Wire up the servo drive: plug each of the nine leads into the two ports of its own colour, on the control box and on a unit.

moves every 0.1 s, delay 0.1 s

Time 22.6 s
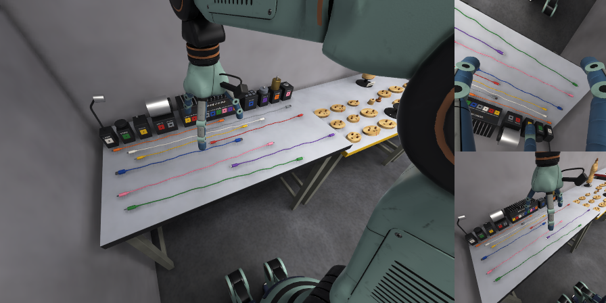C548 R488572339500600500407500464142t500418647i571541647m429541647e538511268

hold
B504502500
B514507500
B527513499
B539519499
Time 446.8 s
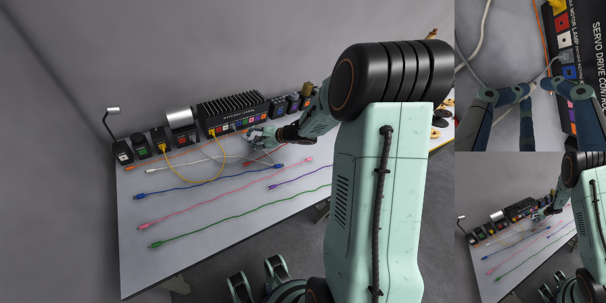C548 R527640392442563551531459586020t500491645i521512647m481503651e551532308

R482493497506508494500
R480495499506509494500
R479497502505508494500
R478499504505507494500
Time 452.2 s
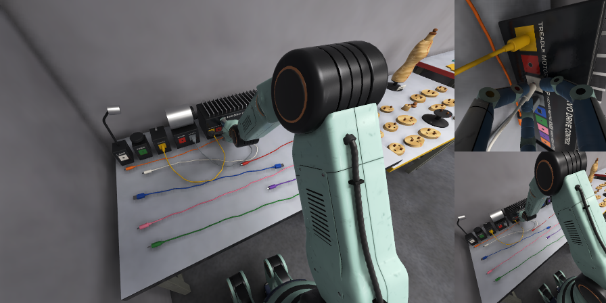C548 R500636405476559578542434562019t500491645i520512646m482505650e531532305

hold
hold
Rt500490503i495495501m507497497
Rt500485504i495494501m507498497
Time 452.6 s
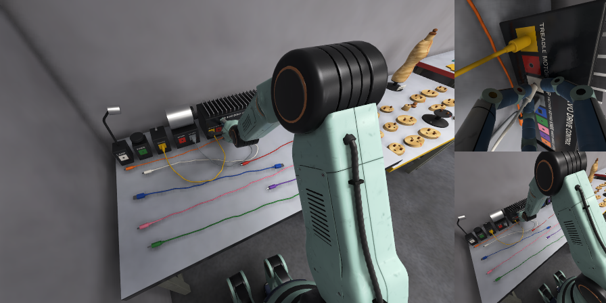C548 R500637405476559578542434563018t500494645i520513647m481508650e531532305

Rt500483504i496495501m507500497
Rt500492502i500499501m505501498
Rt500504499i498497500m504501498
Rt500510498i498497500m504501498
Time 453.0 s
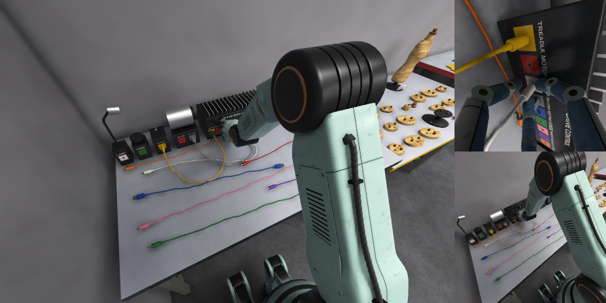C548 R500636405476559578542434562022t500477649i515508648m485506648e531532305

Rt500509498i497496500m505501498
Rm505501498
Rt500504499
Rt500506498m505500497
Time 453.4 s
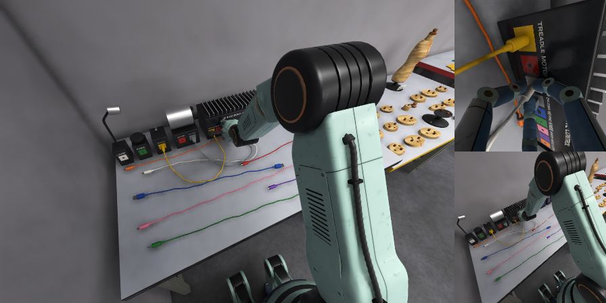C548 R499637405477559578542434562013t500486647i513504648m486507647e531532305

Rt500507497m505500497
Rt500507496m505500497
Rt500507496m505500497
hold
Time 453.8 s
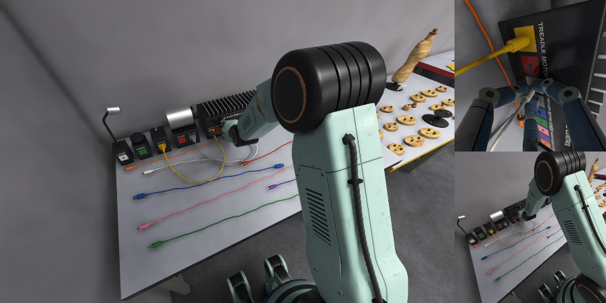C548 R499637405476559577542434563011t500489647i513504648m486509646e531532305

hold
hold
R501500500502500501500t500498501m505499497
R501500499504500502500t500497502m505500497
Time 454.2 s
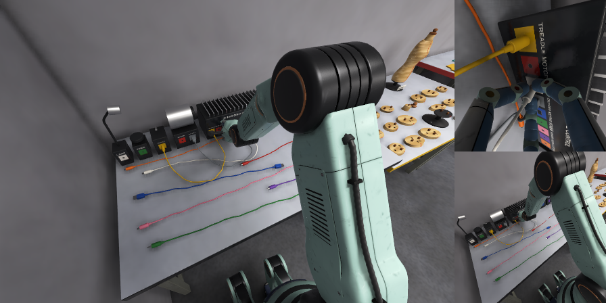C548 R499637405476559577542434563011t500490646i512504648m486510646e531532305

R501501499506500502500t500496502
R500502499507500503500m504500498
R500503499507500503500t500501499m503500498
R500502499506500503500t500503499m503500498
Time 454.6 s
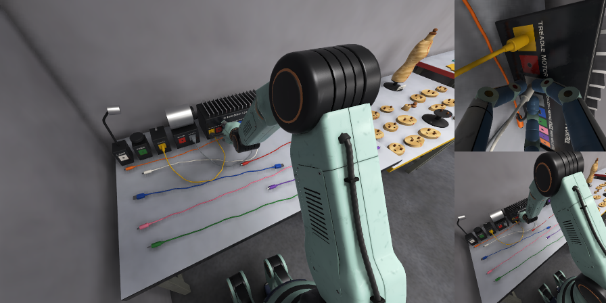C548 R500637405475551582545431557013t500485648i512504648m490511643e530533306

R500502499505500502500t500503498m503500497
R500501499503500501500t500505498m502500498
Rt500506497
Rt500506497
